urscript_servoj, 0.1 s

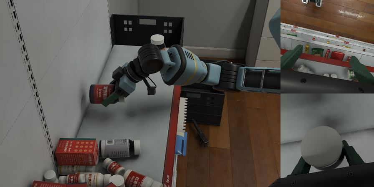R joints 84 33 -36 82 41 -76 20, 723 -295 75, 70 8 -71, -11 99 0, 65. L joints 23 124 30 124 -46 90 -136, 323 320 228, 0 0 -100, 0 100 0, 110. Torso joints 430. Camera 459 582 806, 13 -77 -62, -99 -15 -3
servoj([1.4729, 0.5768, -0.6316, 1.4277, 0.7088, -1.3311, 0.3457]) # right
rq_move(105) # right
servoj([0.4005, 2.1717, 0.5209, 2.1680, -0.8115, 1.5774, -2.3713]) # left
rq_move(0) # left
set_torso([0.430])

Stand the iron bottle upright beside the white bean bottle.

servoj([1.4813, 0.5840, -0.6377, 1.4240, 0.7232, -1.3462, 0.3169]) # right
rq_move(135) # right
